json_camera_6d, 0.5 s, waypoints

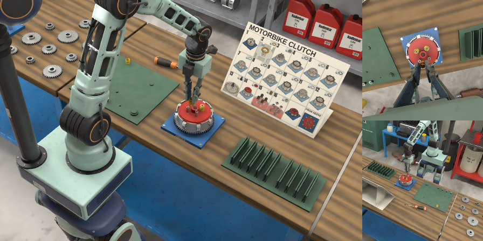R 38 -87 1567, -5 69 72, 83 43 -35, 16. Base. Camera 2113, 5 -69 -72
{"arm": {"position": [0.038, -0.087, 1.567], "rotation": [0.551, -0.584, 0.596, 0.833, 0.427, -0.352], "gripper": 0.016}, "base": [0.000, 0.000, 0.000]}

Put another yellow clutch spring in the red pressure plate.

{"arm": {"position": [0.059, -0.064, 1.571], "rotation": [0.551, -0.584, 0.596, 0.833, 0.426, -0.354], "gripper": 0.012}, "base": [0.000, 0.000, 0.000]}
